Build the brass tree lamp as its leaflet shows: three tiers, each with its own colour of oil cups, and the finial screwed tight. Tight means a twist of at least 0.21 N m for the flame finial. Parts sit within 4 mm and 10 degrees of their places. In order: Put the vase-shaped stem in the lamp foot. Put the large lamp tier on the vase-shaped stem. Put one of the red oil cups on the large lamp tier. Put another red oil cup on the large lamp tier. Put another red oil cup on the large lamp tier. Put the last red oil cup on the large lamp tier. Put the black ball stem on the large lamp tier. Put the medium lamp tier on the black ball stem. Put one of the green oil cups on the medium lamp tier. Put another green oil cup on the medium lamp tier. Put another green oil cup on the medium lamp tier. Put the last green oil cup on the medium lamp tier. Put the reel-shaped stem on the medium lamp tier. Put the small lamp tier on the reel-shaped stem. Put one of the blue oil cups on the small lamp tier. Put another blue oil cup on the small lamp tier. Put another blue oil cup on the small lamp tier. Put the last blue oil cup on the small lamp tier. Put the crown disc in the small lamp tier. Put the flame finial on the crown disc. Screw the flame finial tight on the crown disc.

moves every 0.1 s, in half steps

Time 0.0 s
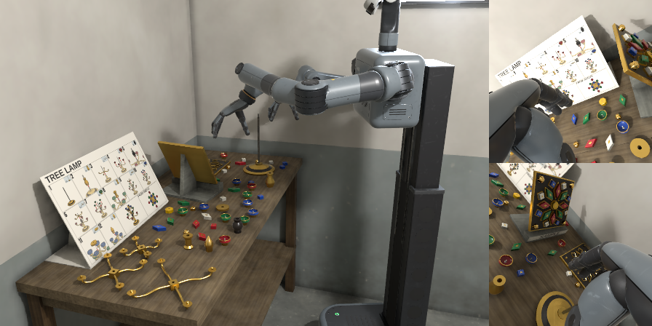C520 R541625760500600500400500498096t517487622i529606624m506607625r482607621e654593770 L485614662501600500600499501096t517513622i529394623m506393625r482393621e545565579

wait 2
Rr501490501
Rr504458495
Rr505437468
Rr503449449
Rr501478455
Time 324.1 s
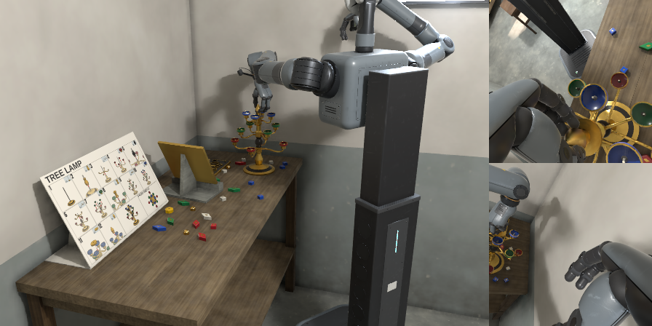C520 R616538772499600500436499577058t517510623i527584624m506584624r487540566e700548736 L514618787484590540449458575022t516472623i525434625m506433624r486457557e518563701

L487502498499608502500t501500500i500499500m500499500
L491502500499566502500t501501500i500498500m500498500
L497502501499524502500t500501500i500498500m500498500
L500500500500504500500t500502500i500497500m500497500
Lt500506500i501494500m500494500r500501502
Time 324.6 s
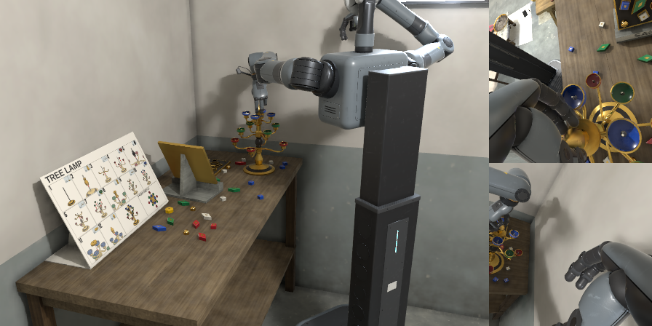C520 R616538772499600500436499577058t517510623i527584624m506584624r487540566e700549736 L513619787501590543483458589028t517475623i526430624m506429624r486457557e520563702

L501500498t500508500i501494500m500494500r500501505
Lr500502506
Li500498500r500502506
L502498501500492500500r500501505
L506496501500450500500e496494498
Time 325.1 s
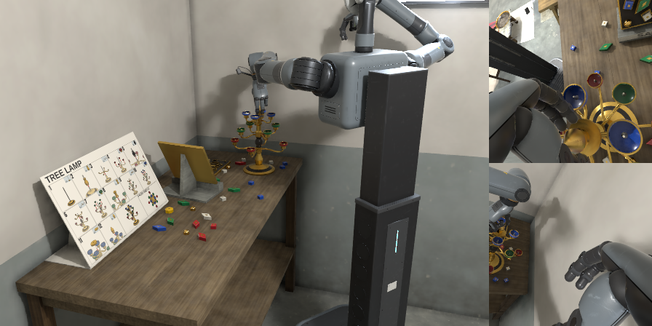C520 R616538772499600500436499577058t517510623i527584624m506584624r487540566e700548736 L513619787498590543476458588041t517482623i526425624m506424624r487460565e519563702

L511492501500406500500r500500502
L511492501500386500500
L507498504500384500500
L505500507500384500500e485504490
L504500509501384498500e480502490
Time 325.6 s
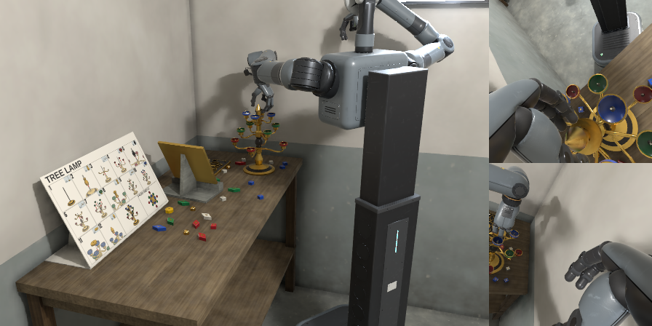C520 R616538772499600500436499577058t517510623i527584624m506584624r487540566e700549736 L514618788461590519412457523041t517482623i526425624m506424624r487460566e516563700

L504498509501384498500
L503500508500384500500
L500500509500386500500
L497500510502384501500
L494500508502384501500e485498490
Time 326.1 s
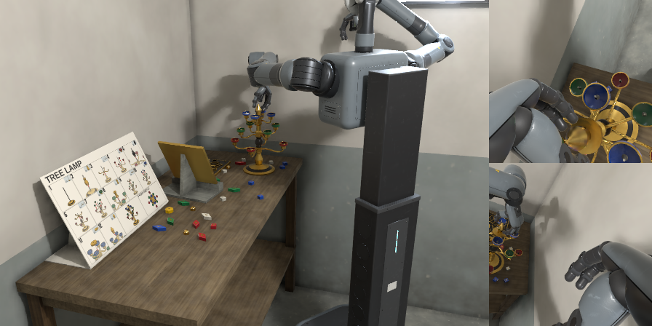C520 R616538772499600500436499577058t517510623i527584624m506584624r487540566e700549736 L514618789465590474440457433041t517482623i526425624m506424624r487460566e513565698

L492500507503386499500
L491498504503384499500
L492502503500384500500
L492500503500384500500
L493500501500386500500
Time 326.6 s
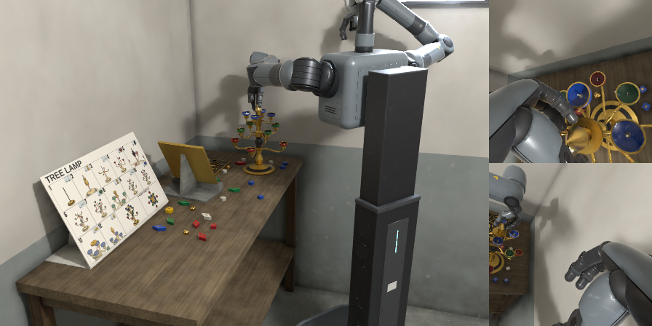C520 R616538772499600500436499577058t517510623i527584624m506584624r487540566e700549736 L513617789507590457532458415041t517482623i526425624m506424624r487460566e512566698

L490500497500386500500e509498505
L491500495500384500500e512496504
L492498494502384501500e512498508
L496500491500384500500
L496500491500384500500
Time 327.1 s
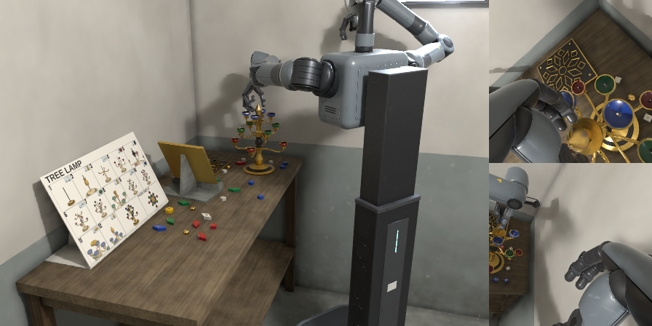C520 R616538772499600500436499577058t517510623i527584624m506584624r487540566e700549736 L512617788541590487590457490041t517482623i526425624m506424624r487460566e515566699

L498502490500386500500
L501502489500386500500
L504504488498384499500t500497500i500502500m500502500
L503504490497384501500t500492500i499508500m500508500e522498509
L505504491499392502500t500488500i499511500m500511500e512496506
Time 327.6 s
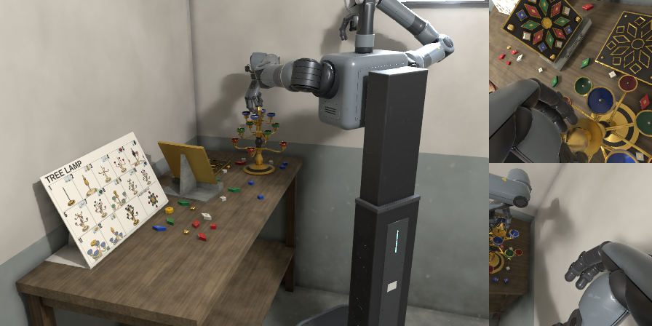C520 R616538772499600500436499577058t517510623i527584624m506584624r487540566e700548736 L512619787531590530551458575031t517477623i526430625m506429624r487460566e520567702

L503500495500434500500t500492500i499508500e506500501
L502500496500476500500t500496499i500502499m500502499
L501502498t501491497i500503498m500503498r500500497
Lt502484495i500506498m500504498
L500500500498510499500t502483495m500505498r500500497
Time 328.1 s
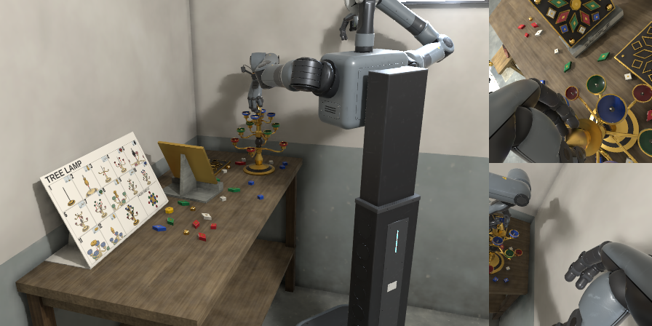C520 R616538772499600500436499577058t517510623i527584624m506584624r487540566e700549736 L513618787525590535536458583022t517473623i525434624m506434624r487460564e521567702

L496502503498552499500t502485496m500506498r500500497
L492502507500594500500t501484496i499507499m500507498r500500497
L493502510500614500500r500500497
L495502511500618500500r500500497
L499502511500618500500e474496489
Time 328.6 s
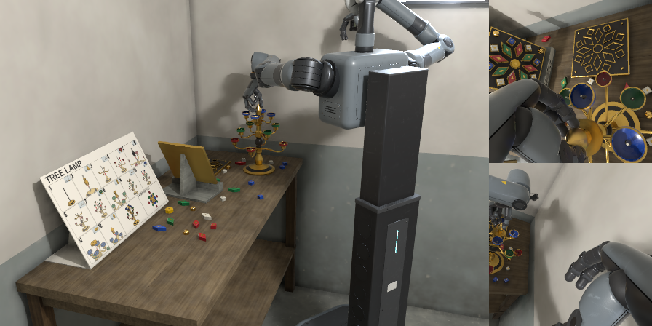C520 R616538772499600500436499577058t517510623i527584624m506584624r487540566e700549736 L512618788542591501588458524022t517472623i525434624m506434624r487460559e520567702

L502502510501618498500m500507497r500499498e470496485
L504502509501618498500e473498486
L505502507503616499500e472500488
L506502505503616499500r500499499
L509502505500618500500
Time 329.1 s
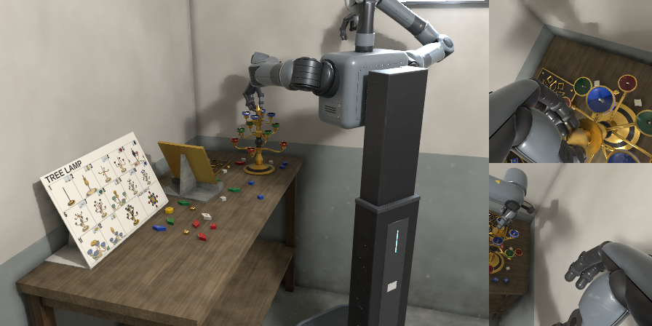C520 R616538772499600500436499577058t517510623i527584624m506584624r487540566e700549736 L513618789521590463562458433022t517472623i525434625m506434624r487458557e514566699

L508502502500618500500
L509504500501618498500
L508504497501616498500
L507502495500618500500e491494495
L506504492498618499500
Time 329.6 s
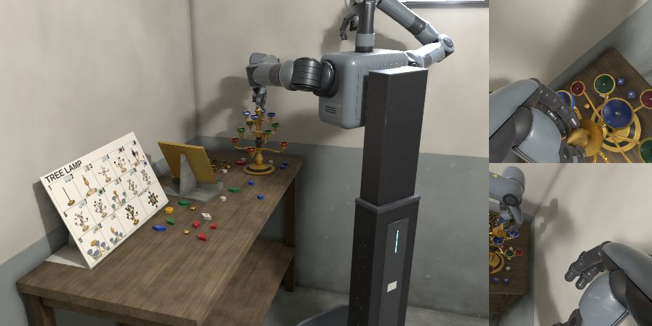C520 R616538772499600500436499577058t517510623i527584624m506584624r487540566e700549736 L514618789477590464469458415022t517472623i525434625m506434624r487458557e511565697

L505504491498616499500
L503504490498616499500
L499504488500618500500
L497504487500618500500
L495504488497616501500
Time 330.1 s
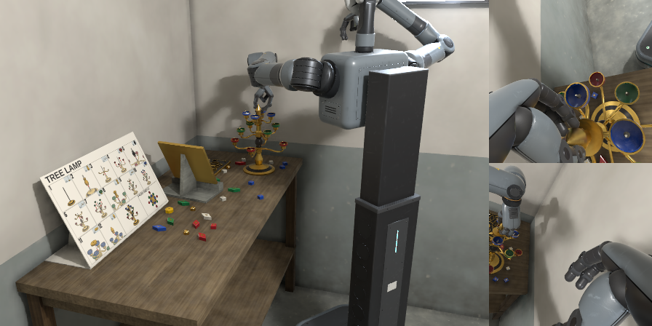C520 R616538772499600500436499577058t517510623i527584624m506584624r487540566e700549736 L515618788458590504410458488022t517472623i525434625m506433624r487458557e513565698

L494504490497616501500
L491504491499618502500e519486512
L488504492499618502500
L488504494497616501500t500489497i500506498m500506498r500499499
L487504495499616502500t500496499i500502499m500502499r500499500
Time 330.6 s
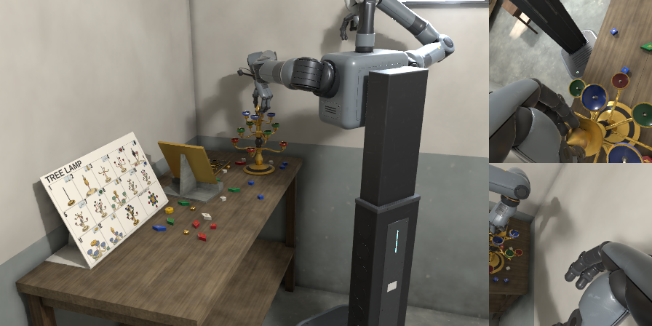C520 R616538772499600500436499577058t517510623i527584624m506584624r487540566e700549736 L514618787484590539448458574022t516472623i525434624m506434624r486457557e518563701

L487504498499610502500t500501500i500499500m500499500r500501500
L491504500500568500500t500501500i500499500r500501501
L496504500500524500500t500501500i500498500m500498500
Lt500502500i500497500m500497500
Lt501506500i501494500m500493500r500500501
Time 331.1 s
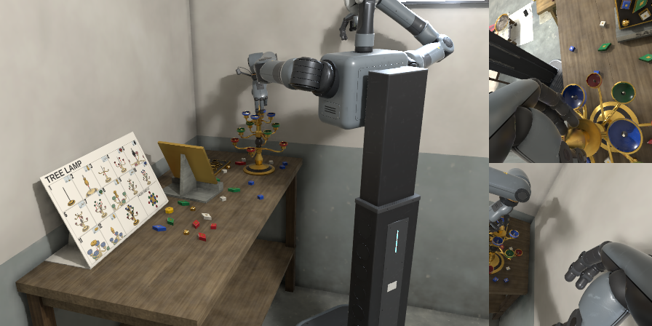C520 R616538772499600500436499577058t517510623i527584624m506584624r487540566e700549736 L513619787501590543482458589028t516475623i526430624m506430624r487458557e520563702

Lt501508500i501493500m500493500r500501505
Lt500506500m500496501r500502506
Lm500498501r500501506
L504496502499474502500r500500504
L508490502499426502500r500500503
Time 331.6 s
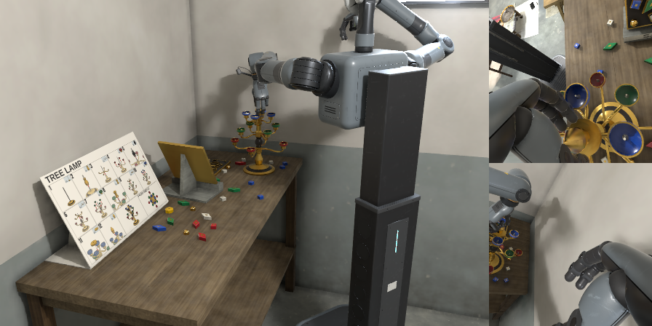C520 R616538772499600500436499577058t517510623i527584624m506584624r487540566e700549736 L513619787494591542470458586041t517482623i526424624m506424625r487460565e520563702

L510490503499394502500e488496494
L507494504500386500500e481496488
L506496505500384500500
L505498507500384500500
L505504507500384500500
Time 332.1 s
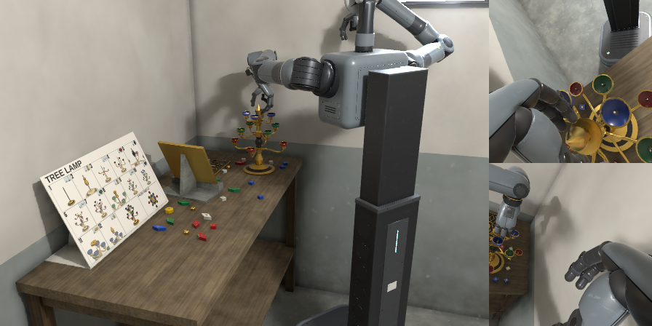C520 R616538772499600500436499577058t517510623i527584624m506584624r487540566e700549736 L514618788459590514410458514042t517482623i526424624m506424625r487460566e517563701

L502498510502384501500
L500500509503386499500e474502489
L497500510503384499500
L494498508500384500500
L495500506501386498500
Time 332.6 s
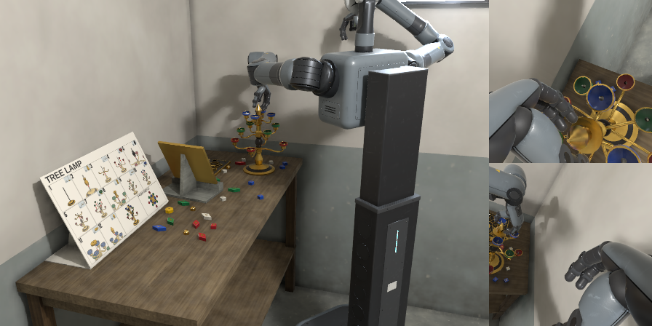C520 R616538772499600500436499577058t517510623i527584624m506584624r487540566e700549736 L514617789469590470447457427042t517482623i526424624m506424625r487460566e513564698

L495500506503384499500
L493502505500384500500e496498498
L490500502500384500500
L488498501500384500500
L490500497500384500500
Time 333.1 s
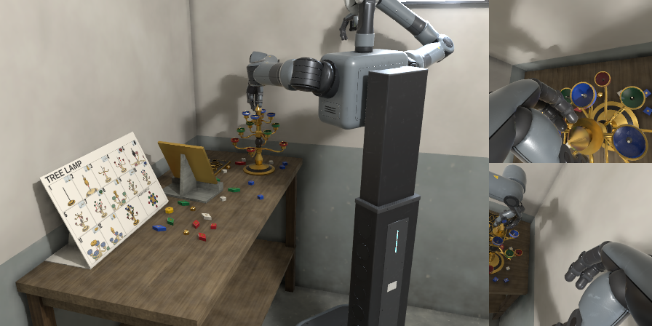C520 R616538772499600500436499577058t517510623i527584624m506584624r487540566e700549736 L513617789512590458540457419042t517482623i526424624m506424625r487460566e512565698

L493500496502386501500
L494500495502384501500e508498506
L495500493500384500500
L495500493500384500500
L497500489500386500500
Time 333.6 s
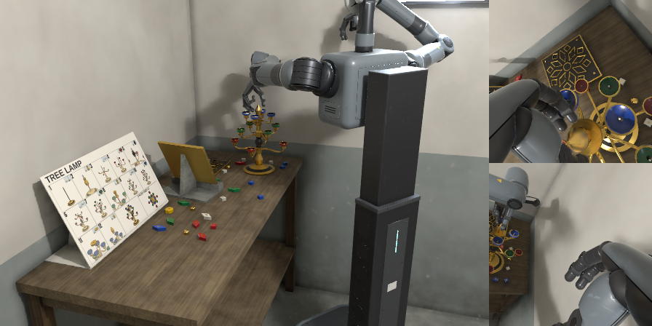C520 R616538772499600500436499577058t517510623i527584624m506584624r487540566e700549736 L512617789542590492591458498042t517482623i526424624m506424625r487460566e515566699

L498502490500386500500
L501504489498384499500e525500513
L504506488498384499500t500495500i500505500m500506500e521498511
L505504491500386500500t500489500i499510500m500511500
L505504494500412500500t500489500i499511500m500512500
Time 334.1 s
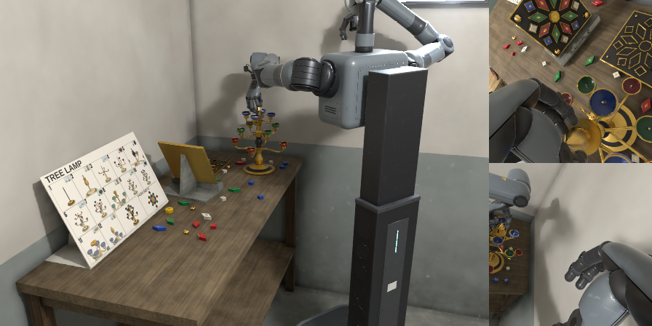C520 R616538772499600500436499577058t517510623i527584624m506584624r487540566e700548736 L513619788528590533545457578027t517475623i526431624m506432625r487460566e520567702

L503502495497456501500t500491500i499506500m500505500
Lt500502500i500499500
Lt501495498i500501499m500504498r500500499
Lt502488496i500505498m500507497r500500497
Lt502482495i499508498m500509496
